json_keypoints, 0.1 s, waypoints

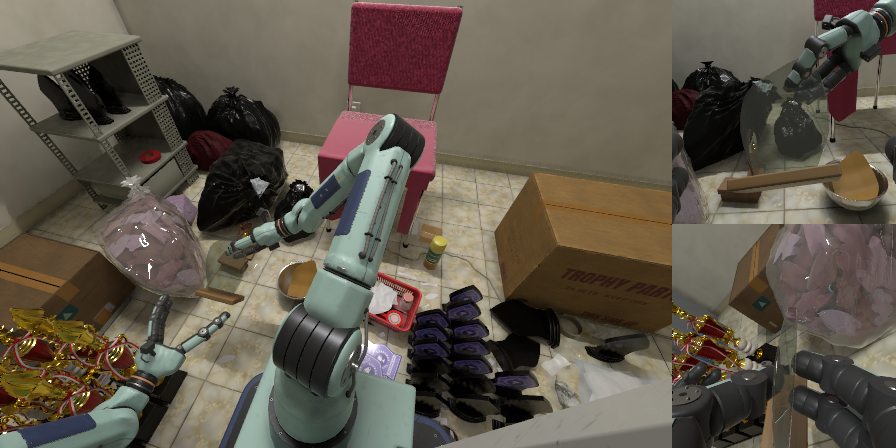R 445 -512 375, 82 36 -45, -10 -68 -73, 4, tips 0 -11 176, 15 15 177, -15 15 177. L 468 -308 353, 2 -99 -11, -100 -2 -2, 152, tips 0 93 177, 15 -90 178, -15 -91 178. Camera -9 -77 1095, 17 -65 -74, -97 -26 0
{"right": {"points": [347.0, -555.7, 428.8, 446.3, -504.1, 383.9, 444.0, -520.1, 366.6], "thumb": [0.0, -11.2, 176.1], "index": [15.2, 14.9, 177.1], "middle": [-15.2, 15.0, 177.4]}, "left": {"points": [465.4, -189.2, 365.9, 381.8, -310.1, 351.1, 554.0, -306.8, 354.3], "thumb": [0.0, 92.5, 176.5], "index": [15.2, -90.1, 178.0], "middle": [-15.2, -90.6, 178.2]}}

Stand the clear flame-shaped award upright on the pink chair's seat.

{"right": {"points": [347.7, -567.7, 450.6, 449.2, -526.3, 400.6, 445.8, -540.0, 386.5], "thumb": [0.0, 15.1, 161.7], "index": [15.2, -4.7, 168.6], "middle": [-15.2, -6.8, 167.5]}, "left": {"points": [465.1, -189.7, 367.6, 381.5, -310.3, 351.0, 553.7, -307.1, 354.5], "thumb": [0.0, 92.2, 176.6], "index": [15.2, -89.5, 178.5], "middle": [-15.2, -90.5, 178.3]}}
